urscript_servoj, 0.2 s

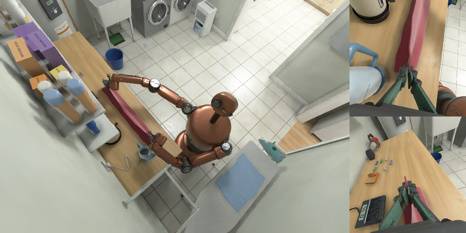R joints 65 94 -46 38 -129 66 -120, 526 -1005 993, 6 -79 -61, -100 0 -9, 3. L joints 89 0 -23 74 -120 108 162, 524 -256 990, 2 -43 -90, -100 0 -2, 3. Torso joints 243. Camera 778 100 2450, -35 -24 -91, -75 65 11
servoj([1.1358, 1.6415, -0.8109, 0.6621, -2.2583, 1.1498, -2.0909]) # right
rq_move(250) # right
servoj([1.5609, 0.0001, -0.4095, 1.2879, -2.0967, 1.8765, 2.8225]) # left
rq_move(250) # left
set_torso([0.243])

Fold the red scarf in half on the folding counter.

servoj([1.1358, 1.6414, -0.8119, 0.6624, -2.2602, 1.1498, -2.0913]) # right
rq_move(255) # right
servoj([1.5619, -0.0007, -0.4094, 1.2868, -2.0964, 1.8779, 2.8231]) # left
rq_move(255) # left
